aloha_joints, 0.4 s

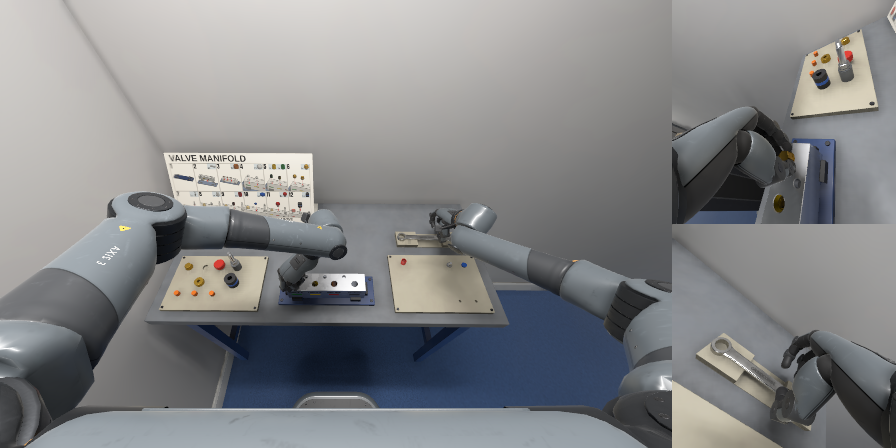R joints 35 56 -66 75 35 -29 53, 639 -350 61, -1 0 -100, 100 0 -1, 16, tips 18 24 107, 26 69 109, 6 44 75, -13 40 66. L joints 67 29 -98 86 86 -94 -159, 454 120 70, 0 0 -100, 61 -79 0, 12, tips 17 -33 123, 25 -61 123, 6 -63 125, -14 -43 56. Torso joints 868. Base. Head 0 52. Camera 127 0 753, 62 0 -78, 0 -100 0
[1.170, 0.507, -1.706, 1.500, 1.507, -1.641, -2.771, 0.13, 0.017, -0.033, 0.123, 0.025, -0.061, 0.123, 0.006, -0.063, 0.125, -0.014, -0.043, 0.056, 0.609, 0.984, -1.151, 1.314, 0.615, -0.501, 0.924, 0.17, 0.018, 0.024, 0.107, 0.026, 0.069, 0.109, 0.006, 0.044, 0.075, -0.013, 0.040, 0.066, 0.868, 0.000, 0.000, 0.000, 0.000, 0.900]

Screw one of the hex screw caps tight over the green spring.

[1.173, 0.509, -1.704, 1.508, 1.510, -1.645, -2.766, 0.19, 0.017, -0.031, 0.123, 0.025, -0.064, 0.124, 0.006, -0.066, 0.125, -0.014, -0.043, 0.056, 0.610, 0.983, -1.152, 1.312, 0.616, -0.501, 0.923, 0.17, 0.018, 0.024, 0.107, 0.026, 0.069, 0.109, 0.006, 0.044, 0.074, -0.013, 0.040, 0.066, 0.868, 0.000, 0.000, 0.000, 0.002, 0.900]
